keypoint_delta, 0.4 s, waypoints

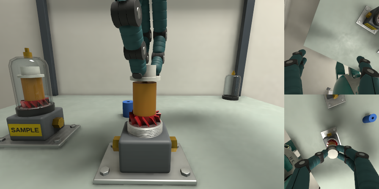R 1 -2 172, -1 100 1, 29 -1 96, 20, tips 0 -17 145, 12 20 147, -12 21 147. L -309 -18 57, 0 100 0, 91 0 41, 126, tips 0 75 145, 12 -74 147, -12 -74 147. Base. Head -24 12. Camera 135, 0 21 98, 100 0 0

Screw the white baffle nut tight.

R500500505490500525513500469t500521490i500482493m500482493 L500500500 B500500500
